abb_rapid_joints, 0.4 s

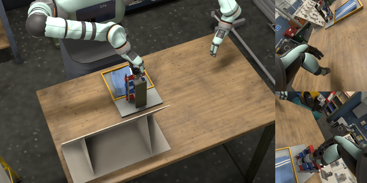R joints 129 44 -99 108 100 -58 84, 475 44 202, -1 1 -100, 86 51 0, 24, tips 14 20 104, 17 57 106, 4 57 105. L joints 67 110 -77 98 158 -58 -51, 433 461 102, 0 0 -100, -64 77 0, 40, tips 13 -13 104, 18 -65 105, 3 -66 105. Torso joints 219. Base. Camera 1533 -394 1549, -56 24 -79, 40 92 -1
T_ROB_R: MoveAbsJ [129.4,44.4,-99.5,108.2,99.9,-57.7,84.2], vmax, fine, tool0;
T_ROB_R: g_MoveTo 24.3;
T_ROB_R: Set_thumb [14.2,19.9,104.3];
T_ROB_R: Set_index [17.1,56.6,105.8];
T_ROB_R: Set_middle [3.9,56.9,105.5];
T_ROB_L: MoveAbsJ [67.3,110.1,-76.5,98.4,157.7,-57.7,-50.6], vmax, fine, tool0;
T_ROB_L: g_MoveTo 40.4;
T_ROB_L: Set_thumb [12.7,-12.6,104.5];
T_ROB_L: Set_index [18.1,-65.4,105.3];
T_ROB_L: Set_middle [3.3,-65.8,105.3];
Set_torso [219.3];
Set_base [0.0,0.0,0.0];

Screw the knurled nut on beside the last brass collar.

T_ROB_R: MoveAbsJ [141.8,32.3,-109.5,103.4,111.9,-73.1,124.5], vmax, fine, tool0;
T_ROB_R: g_MoveTo 9.3;
T_ROB_R: Set_thumb [13.8,33.3,100.9];
T_ROB_R: Set_index [16.5,46.2,103.0];
T_ROB_R: Set_middle [3.9,48.9,102.5];
T_ROB_L: MoveAbsJ [67.4,110.2,-76.5,98.6,157.5,-57.6,-50.5], vmax, fine, tool0;
T_ROB_L: g_MoveTo 40.3;
T_ROB_L: Set_thumb [12.7,-11.9,104.5];
T_ROB_L: Set_index [18.0,-65.3,105.2];
T_ROB_L: Set_middle [3.3,-65.9,105.3];
Set_base [0.0,-0.2,0.0];
